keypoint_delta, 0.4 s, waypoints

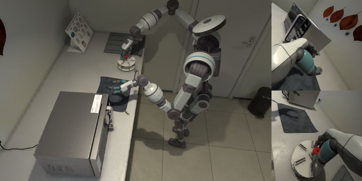R -69 1301 1678, 0 100 0, -83 0 -56, 29, tips 21 33 153, 34 81 155, 9 82 154. L -168 1247 1211, -90 26 36, 37 0 93, 56, tips 21 -20 153, 34 -96 154, 9 -96 154. Base. Camera 1439, 1 73 68, 100 -2 0

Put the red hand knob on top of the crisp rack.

R499503501493500479507499522t502512497i499494499m500495498 L499501500502500505498500496t500499500i500500500m500500500 B500500500
